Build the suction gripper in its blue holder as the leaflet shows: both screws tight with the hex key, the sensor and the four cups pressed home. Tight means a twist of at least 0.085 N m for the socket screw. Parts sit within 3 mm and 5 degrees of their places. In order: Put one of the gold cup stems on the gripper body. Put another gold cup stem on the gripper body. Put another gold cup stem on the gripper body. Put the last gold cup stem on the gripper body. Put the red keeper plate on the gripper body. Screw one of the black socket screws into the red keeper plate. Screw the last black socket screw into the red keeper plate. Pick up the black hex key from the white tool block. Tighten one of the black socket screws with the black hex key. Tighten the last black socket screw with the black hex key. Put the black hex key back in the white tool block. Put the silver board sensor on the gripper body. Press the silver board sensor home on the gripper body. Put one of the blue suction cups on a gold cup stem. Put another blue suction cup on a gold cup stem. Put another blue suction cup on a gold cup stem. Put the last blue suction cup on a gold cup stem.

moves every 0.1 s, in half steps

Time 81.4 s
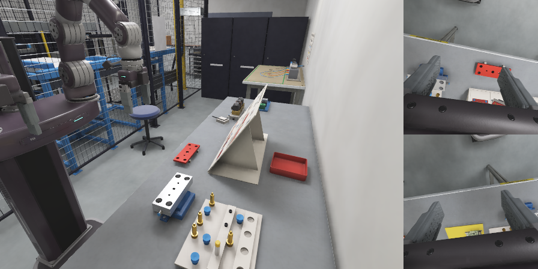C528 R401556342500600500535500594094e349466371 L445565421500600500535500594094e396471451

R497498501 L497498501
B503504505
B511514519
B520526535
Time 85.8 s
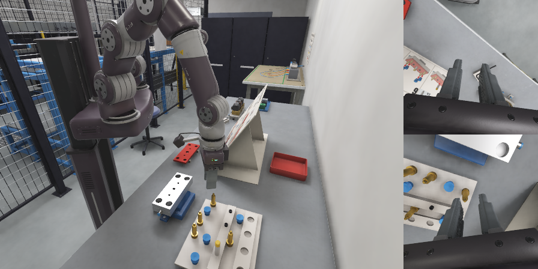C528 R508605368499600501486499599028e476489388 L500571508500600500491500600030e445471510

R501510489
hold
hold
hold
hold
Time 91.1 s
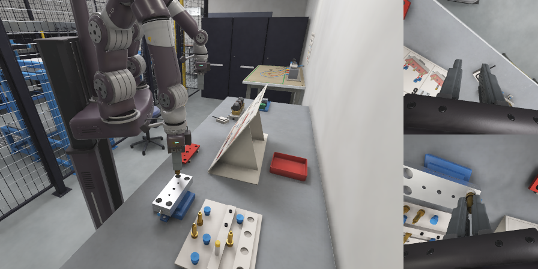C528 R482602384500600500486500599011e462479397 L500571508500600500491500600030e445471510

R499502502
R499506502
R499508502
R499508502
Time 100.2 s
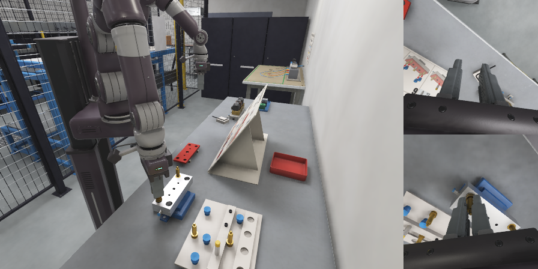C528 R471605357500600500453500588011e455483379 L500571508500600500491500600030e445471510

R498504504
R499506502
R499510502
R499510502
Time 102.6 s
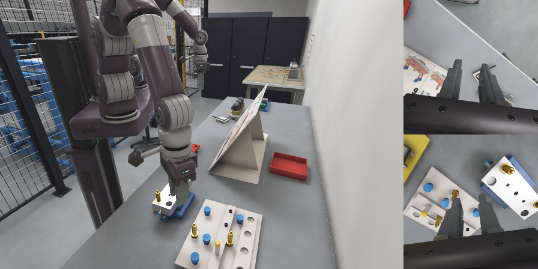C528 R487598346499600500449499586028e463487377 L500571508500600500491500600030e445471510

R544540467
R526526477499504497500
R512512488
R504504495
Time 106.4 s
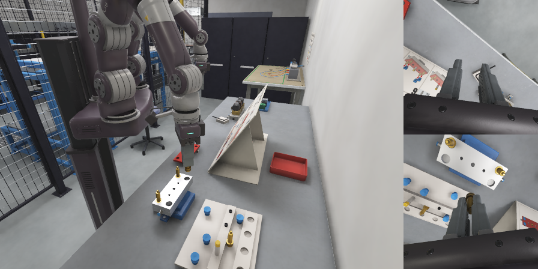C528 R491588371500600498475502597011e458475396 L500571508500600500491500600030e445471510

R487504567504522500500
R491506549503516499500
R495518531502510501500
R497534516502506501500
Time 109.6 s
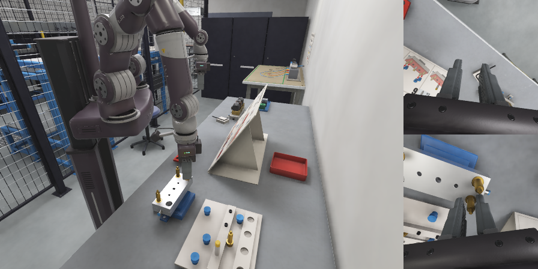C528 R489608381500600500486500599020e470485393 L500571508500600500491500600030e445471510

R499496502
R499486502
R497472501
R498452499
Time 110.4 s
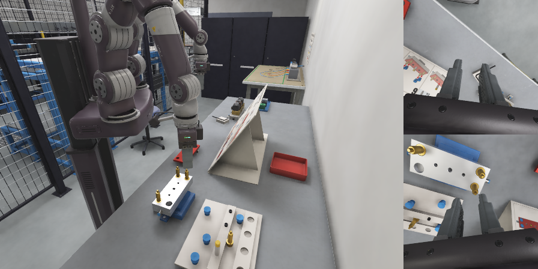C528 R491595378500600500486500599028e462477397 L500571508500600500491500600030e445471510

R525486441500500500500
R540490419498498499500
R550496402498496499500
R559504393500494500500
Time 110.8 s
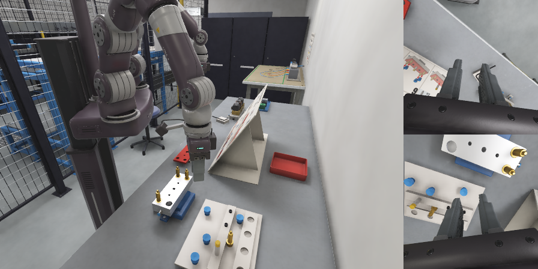C528 R500593359500600501484499599028e465481389 L500571508500600500491500600030e445471510

R563516393498494499500
R562530403
R559540415498502499500
R550544435498504499500
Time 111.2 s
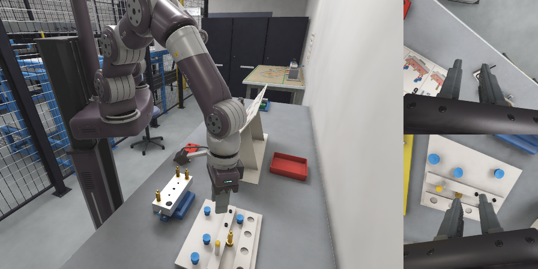C528 R512599341499600501483499598028e475495375 L500571508500600500491500600030e445471510

R542540453496506498500
R529528471
R516518485497504497500
R506508496
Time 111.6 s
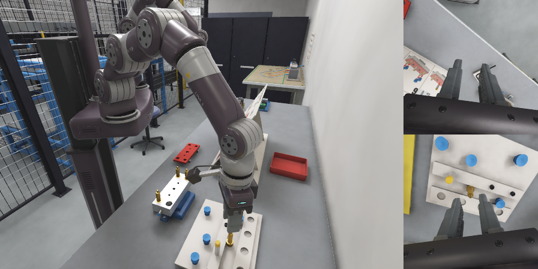C528 R519606333500600500486500599028e480504370 L500571508500600500491500600030e445471510

hold
hold
hold
R498508499
R498520499
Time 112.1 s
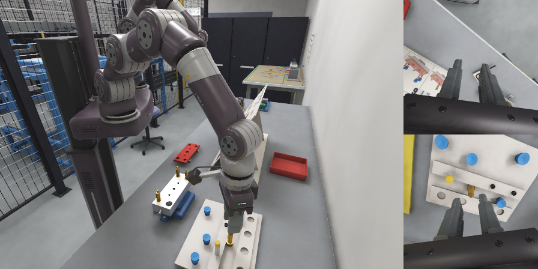C528 R519607333500600500486500599028e480505370 L500571508500600500491500600030e445471510

R497530501
R497534503
R499534502
R499530502
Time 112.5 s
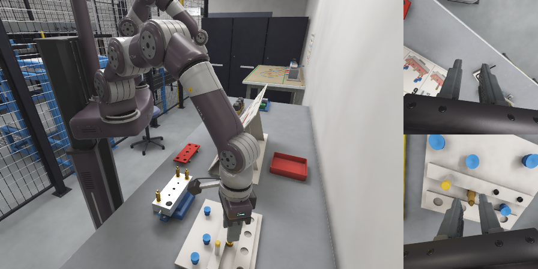C528 R519615333500600500486500599028e482510368 L500571508500600500491500600030e445471510

R497524501
R497518501
R497508501
hold
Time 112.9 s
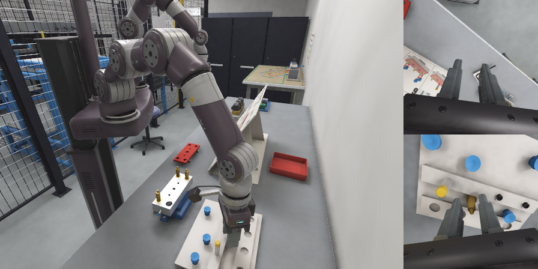C528 R519619333500600500486500599028e483513367 L500571508500600500491500600030e445471510

hold
R498498504499500502472
hold
R499498502500500500500
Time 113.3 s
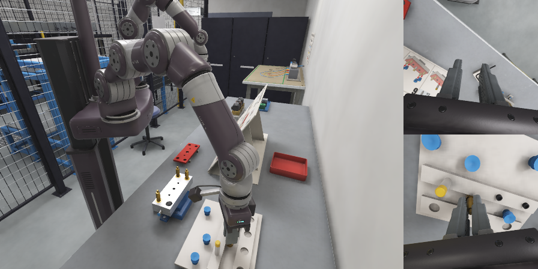C528 R519619333500600500486500599011e483513368 L500571508500600500491500600030e445471510

hold
hold
hold
R497484501
R497468501
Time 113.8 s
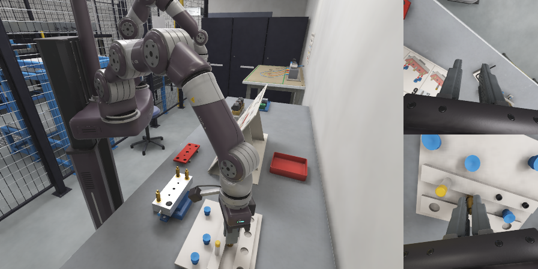C528 R519618333500600500486500599011e483513368 L500571508500600500491500600030e445471510

R497442501
R497420503
R494414504
R489422504
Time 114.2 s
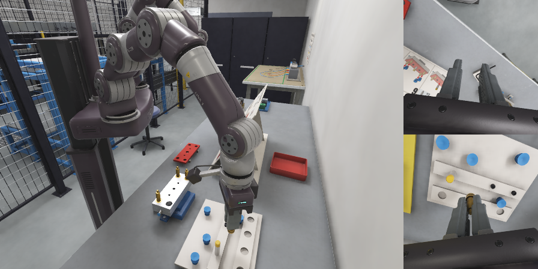C528 R519606333500600499486501599011e479503371 L500571508500600500491500600030e445471510

R479442508
R467458513
R446464521500498500500
R425462529500496500500
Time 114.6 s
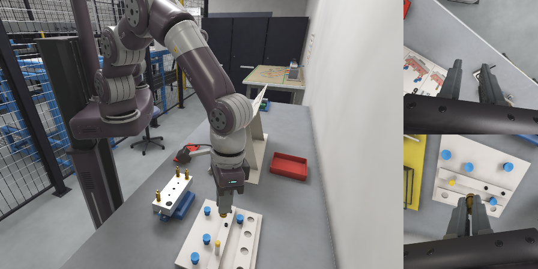C528 R512594336500600499486501599011e473493375 L500571508499600500491500600030e445471510

R405460539502496501500
R392466547
R396480553
R409494553501502503500
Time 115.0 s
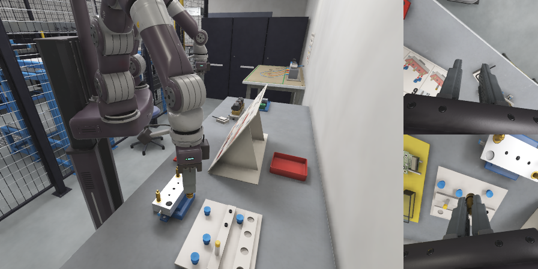C528 R494588344501600500484501599011e459481382 L500571508499600500491500600030e445471510

R430500547
R447506537501502503500
R466520526
R478536514500502500500
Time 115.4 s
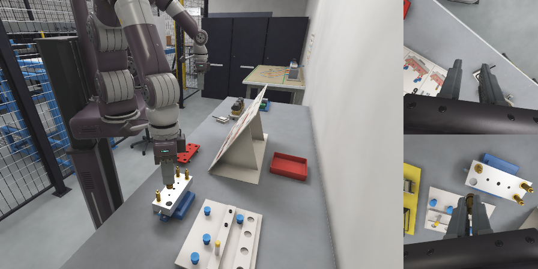C528 R480590353500600500485500599011e454477386 L500571508500600500491500600030e445471510

R488554508
R494560504
R497548503
R499528502
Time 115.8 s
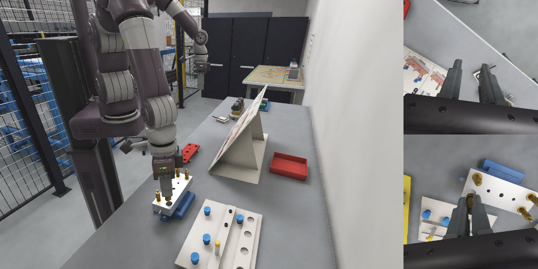C528 R478602354500600500486500599011e458483380 L500571508500600500491500600030e445471510

R499512502
hold
hold
hold
hold
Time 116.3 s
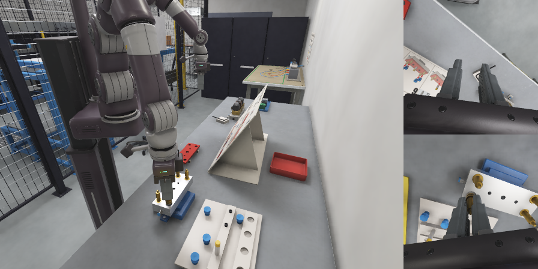C528 R478604354500600500486500599011e459484380 L500571508500600500491500600030e445471510

R498502504
R498504504
R499504502
R499504502
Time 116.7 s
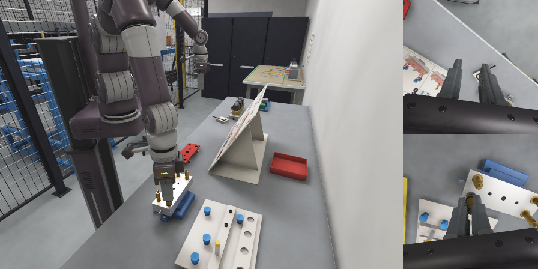C528 R479605354500600500486500599011e459485379 L500571508500600500491500600030e445471510

R498504504
R498504504
R499506502
R499510502
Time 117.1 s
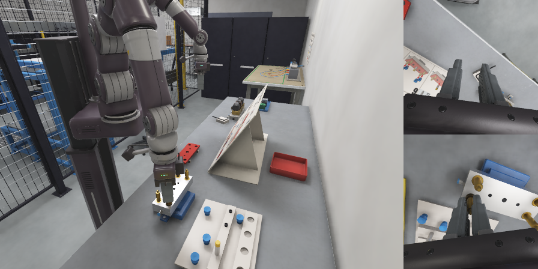C528 R478607354500600500486500599011e460486378 L500571508500600500491500600030e445471510

R499510502
R499508502
hold
hold
hold
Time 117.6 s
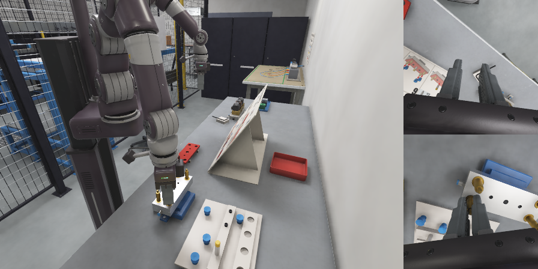C528 R479608354500600500486500599011e461487377 L500571508500600500491500600030e445471510

R498498504500500500515
R498498504500500500509
hold
hold
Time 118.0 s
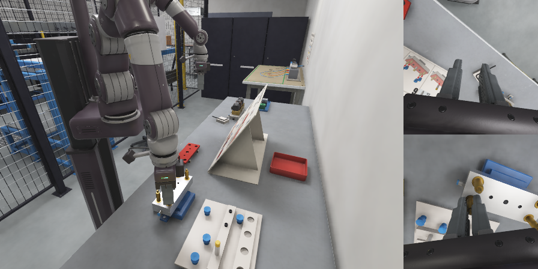C528 R479608354500600499486500599011e461487377 L500571508500600500491500600030e445471510

hold
R497498501
R498490499
R497476501
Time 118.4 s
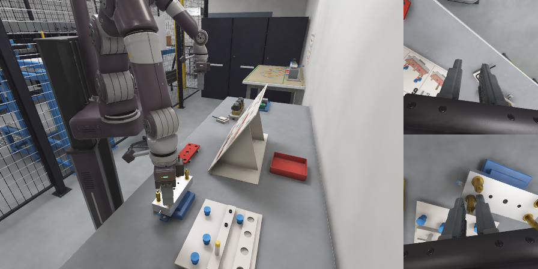C528 R479608354500600500486500599020e460487378 L500571508500600500491500600030e445471510

R497458505
R499438511500498500500
R500438524500492500540
R501458540500484500540
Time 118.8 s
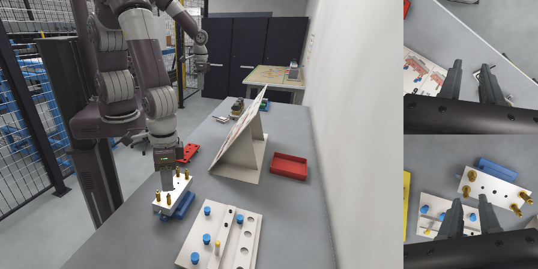C528 R479596357500600499482501598043e456480385 L500571508500600500491500600030e445471510

R503476565502474501540
R505484593502466501518
R509488614500458500500
R510490630502454501500
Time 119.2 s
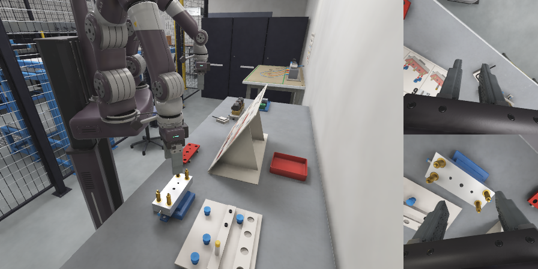C528 R481593378500600498457501590076e454475397 L500571508500600500491500600030e445471510

R512492636503456499500
R511498637503458499500
R512508636503460499500
R513518634504460500500
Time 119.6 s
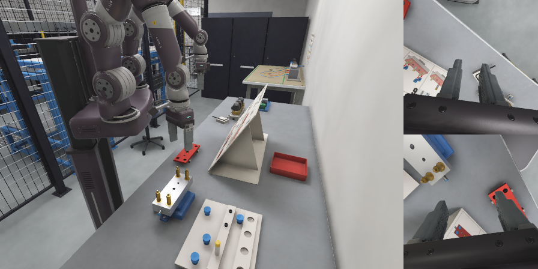C528 R484593407500600498431502573076e454473411 L500571508500600500491500600030e445471510

R513526629504458500500
R508536625504456500500
R504540610504458500500
R501538589504464500500
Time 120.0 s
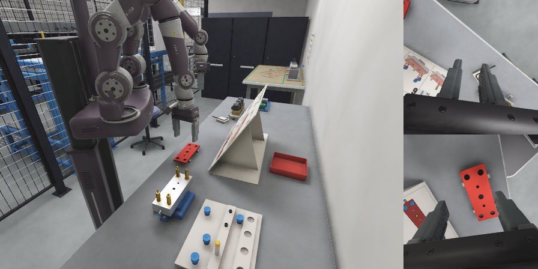C528 R486600429500600497414501551076e462477425 L500571508500600500491500600030e445471510

R499530564504472500500
R497520540504482500500
R496510522504490500500
hold
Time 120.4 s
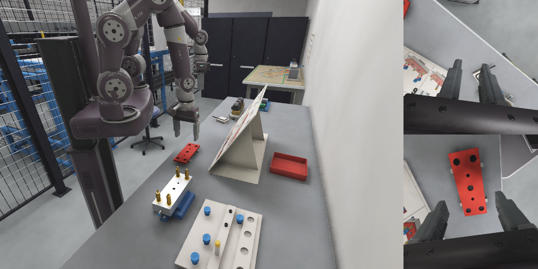C528 R486605439500600499407500538076e466481431 L500571508500600500491500600030e445471510

hold
hold
hold
R498500499
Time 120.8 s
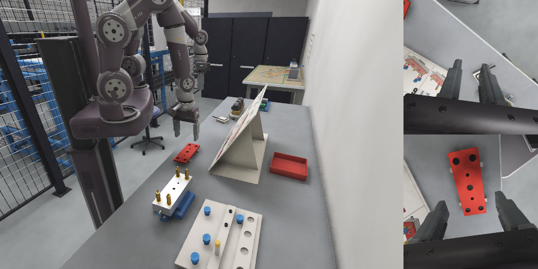C528 R486605439500600500407500538076e466481431 L500571508500600500491500600030e445471510

hold
R498500499
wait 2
R498512499
R499528497
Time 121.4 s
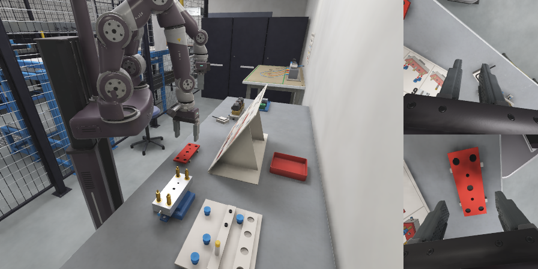C528 R486606439500600500407500538076e468482432 L500571508500600500491500600030e445471510

R499548497
R498560499
R498558499e530552512 Le499500502
R498546499e519542507
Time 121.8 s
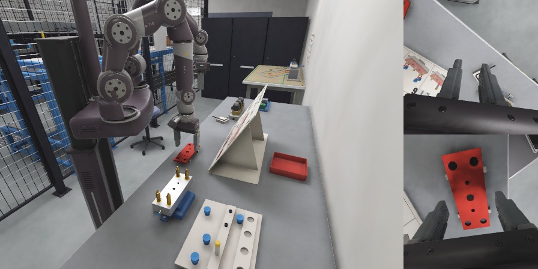C528 R486618438499600500407499538076e476492435 L500571508500600500491500600030e445471510

R498532499e510532502 Le498502499
R496522498e504524500 Le500498500
R498512499
hold
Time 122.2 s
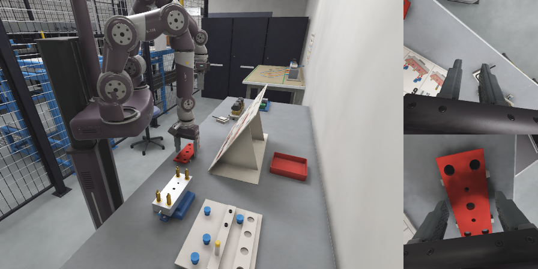C528 R486624438500600500407500538076e478497435 L500571508500600500491500600030e445471510

hold
R498498499501500498460
R498498499501500498460
R498498499500500500460
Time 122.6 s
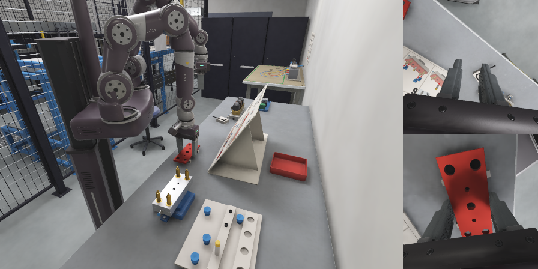C528 R486624438500600500407500538058e477497435 L500571508500600500491500600030e445471510

R498498499500500500490
R498498499500500500490
R498498499500500500490
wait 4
R497486501
R499470502
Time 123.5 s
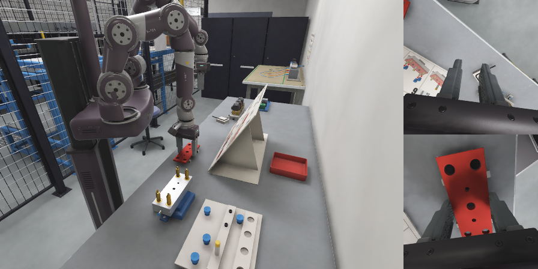C528 R486624438500600500407500538058e477496435 L500571508500600500491500600030e445471510

R499442502e477448492 Le500500500
R498416499e461428484 Le500502500
R497402497
R497402492
